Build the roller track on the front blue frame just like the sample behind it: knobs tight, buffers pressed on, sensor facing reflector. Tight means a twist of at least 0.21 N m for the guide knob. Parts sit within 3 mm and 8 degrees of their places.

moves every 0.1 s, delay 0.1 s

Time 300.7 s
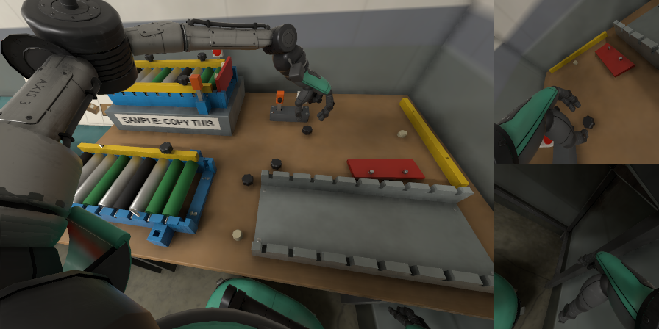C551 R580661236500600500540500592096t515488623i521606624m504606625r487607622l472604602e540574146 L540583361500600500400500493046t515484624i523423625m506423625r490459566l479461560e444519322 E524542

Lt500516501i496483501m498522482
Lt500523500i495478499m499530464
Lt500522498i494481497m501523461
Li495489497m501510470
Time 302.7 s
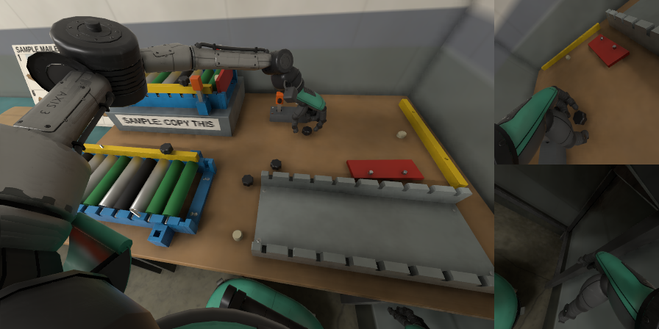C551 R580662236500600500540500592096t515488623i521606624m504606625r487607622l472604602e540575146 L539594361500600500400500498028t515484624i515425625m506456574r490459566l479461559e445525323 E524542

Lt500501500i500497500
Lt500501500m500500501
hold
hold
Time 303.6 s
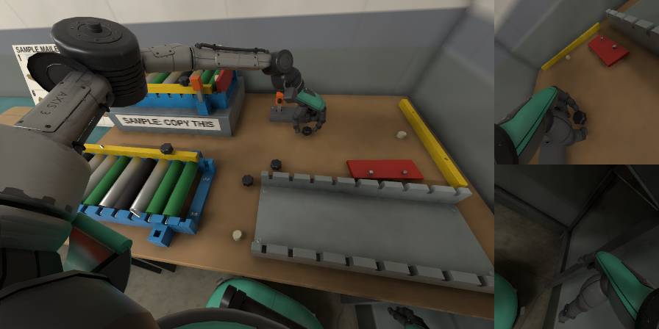C551 R580662236500600500540500592096t515488623i521606624m504606625r487607622l472604602e540575146 L539594361500600500400500498023t515479624i515426625m506457575r490460566l479461559e445525323 E524542

Lt500496500i500504500
Lt500496500i500504500
Lt499496500i499504500
Lt499496500i499504500
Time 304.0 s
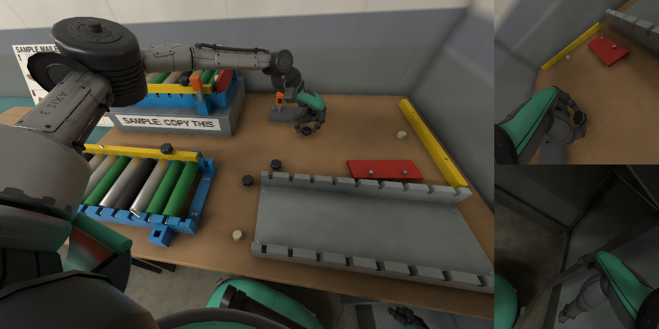C551 R580662236500600500540500592096t515488623i521606624m504606625r487607622l472604602e540575146 L539594361500600500400500498016t515475624i516430625m506457575r490460566l479461559e445525323 E524542

Lt500500499i499500500
Lt501494499i501506499m500500499r500499499l500500499
Lt502488497i502512497m500500497r500500497l500500498
Lt502484495i503517495l500500497
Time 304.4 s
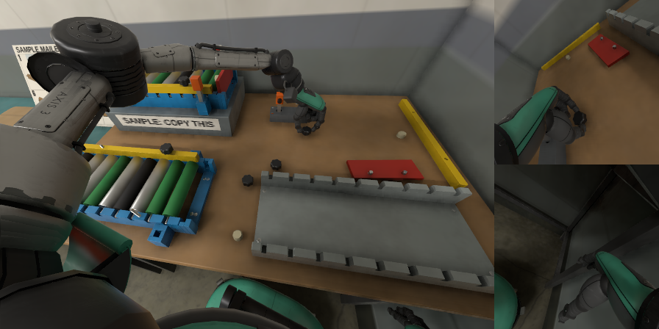C551 R580662236500600500540500592096t515488623i521606624m504606625r487607622l472604602e540575146 L539594361500600500400500498013t515472624i515432625m506457574r490460566l479461559e445525323 E524542

Lm500500497r500500497
Lt501484495i502517495m500500497r500500497l501500497
Lt501484496m500500497r500500497
Lm500500497r500500497l500499498
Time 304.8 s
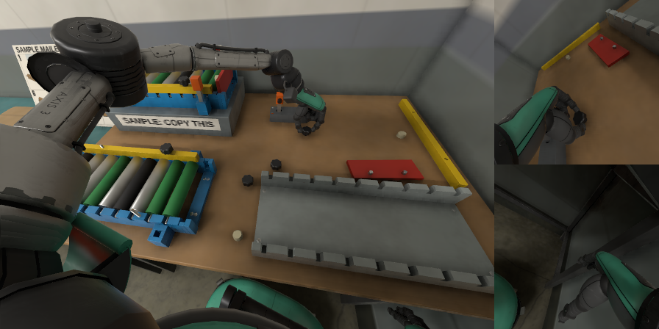C551 R580662236500600500540500592096t515488623i521606624m504606625r487607622l472604602e540575146 L539594361500600500400500498012t515472624i516433625m506456570r490460562l480461555e445525323 E524542

Lm500500497r500500497l500500498
hold
L500495500m500500497r500499498l500499498
L500487500
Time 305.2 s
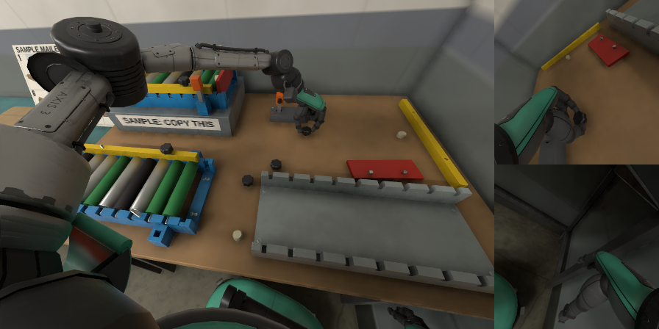C551 R580662236500600500540500592096t515488623i521606624m504606625r487607622l472604602e540575146 L539594361500600500400500498012t515472624i515433625m506456566r490460559l479461553e445525323 E524542

L500477500
L498468499m500499498r499499499l500499499
L490467495500499500500e487480496
L478472490500496500500
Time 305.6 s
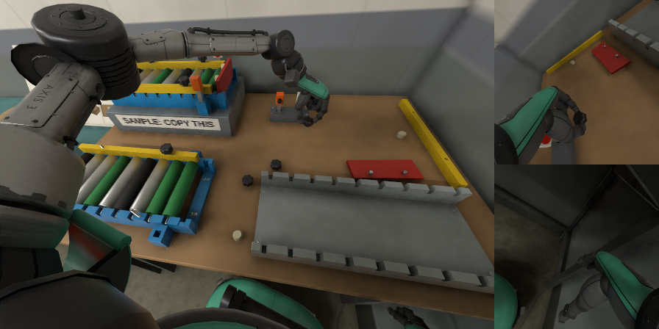C551 R580662236500600500540500592096t515488623i521606624m504606625r487607622l472604602e540575146 L538583361500600501400500497012t515472624i515433625m506456564r490459557l479459552e443521322 E524542

L467479485500493500500m500499499r500499499l500499499
L459485482500492500500
L457488480499492500500
L457489479499491501500e454490479
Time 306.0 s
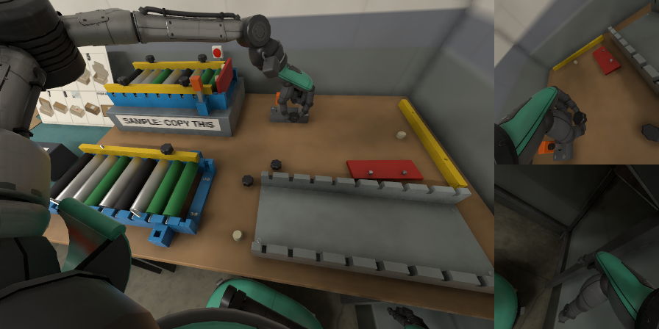C551 R580662236500600500540500592096t515488623i521606624m504606625r487607622l472604602e540575146 L524575354500600501401500487013t515472624i515433625m506455562r490458556l478458551e428513318 E524542

L457489478499491501500e456493476
L458489478499492501500
L457490479499492501500e455516474
L456490481500492501500
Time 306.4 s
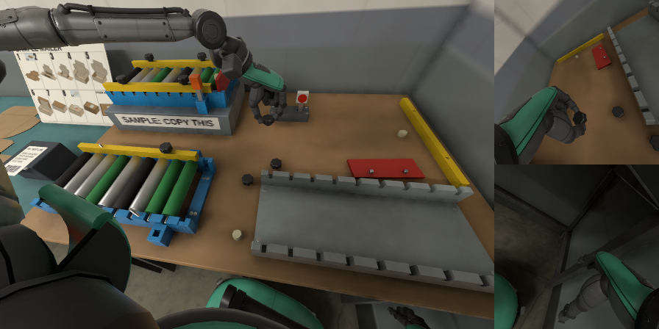C551 R580661236500600500540500592096t515488623i521606624m504606625r487607622l472604602e540574146 L505570344500600501403500474013t515472624i515433625m506455562r490458556l478458551e407511307 E524542

L455492485500492501500
L454494489499492501500
L453496494499492501500
L452498498499492501500
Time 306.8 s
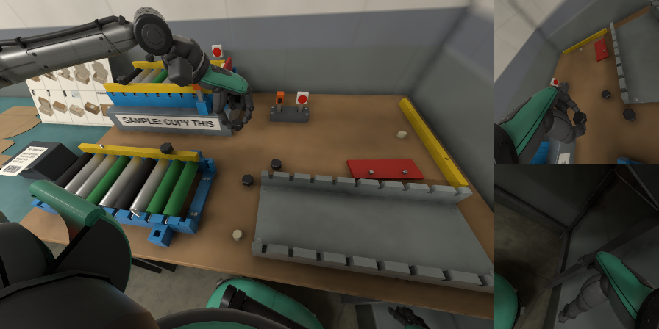C551 R580661236500600500540500592096t515488623i521606624m504606625r487607622l472604602e540574146 L486567339500600501407500463013t515472624i515433625m506455562r490458556l478458551e390522294 E524542

L451499500499493501500
L451498501500493501500
L451498501500492501500
L450499501499492501500
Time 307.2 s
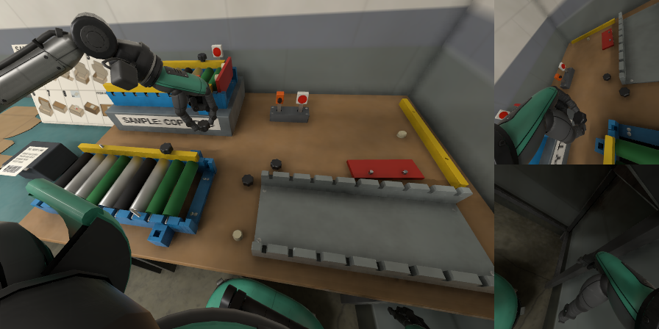C551 R580661236500600500540500592096t515488623i521606624m504606625r487607622l472604602e540574146 L465566338500600501412501452013t515472624i515433625m506455562r490458556l478458551e380537279 E524542

L450499502499493501500e496526472
L450500502499493501500e498525474
L451500502500492501500e500520476
L451500502499492501500e501517478
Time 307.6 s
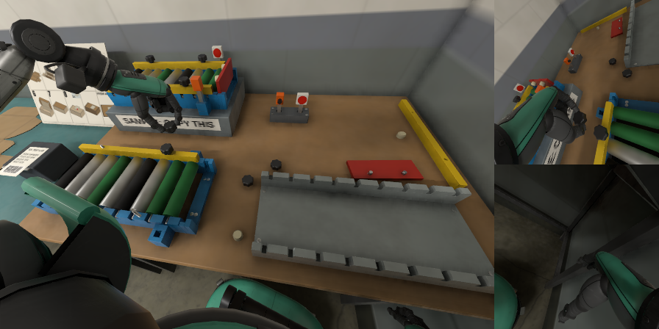C551 R580662236500600500540500592096t515488623i521606624m504606625r487607622l472604602e540574146 L444566339500600500418501443013t515472624i515433625m506455562r490458556l478458551e378549266 E524542

L451498502500493501500e501512482
L450499503500493501500e501510484
L450500502499492501500e501509487
L450499501499492501500e501506488
